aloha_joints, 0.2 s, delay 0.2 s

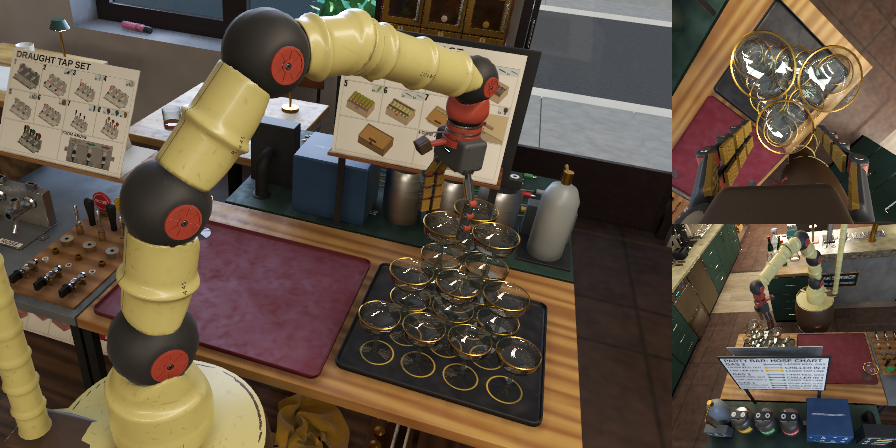R joints 42 10 19 79 0 72 11, 470 -400 354, 0 0 -100, -80 -59 0, 100. Torso joints 259. Camera -522 -349 944, 83 14 -54, 21 -98 7
[0.739, 0.174, 0.332, 1.385, 0.001, 1.250, 0.196, 0.76, 0.259]

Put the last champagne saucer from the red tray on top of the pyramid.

[0.639, 0.101, 0.323, 1.432, 0.001, 1.289, 0.299, 0.83, 0.259]
